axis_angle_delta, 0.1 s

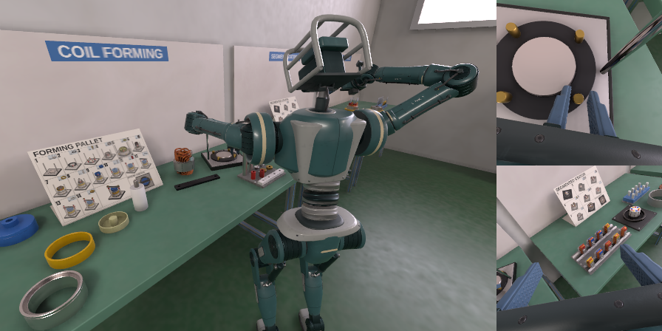R 402 -321 443, 88 0 -47, 1 -100 0, 110. L 594 199 70, 57 2 -82, 4 -100 0, 25. Base. Camera -675 419 599, 88 -21 -43, -23 -97 2

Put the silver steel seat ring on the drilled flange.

right position: 0.0 0.0 0.1; rotation: 0.14 -0.97 0.20 0.1
left position: -1.8 1.9 1.5; rotation: -0.10 0.13 0.99 3.0
base: 0.0 0.0 0.0
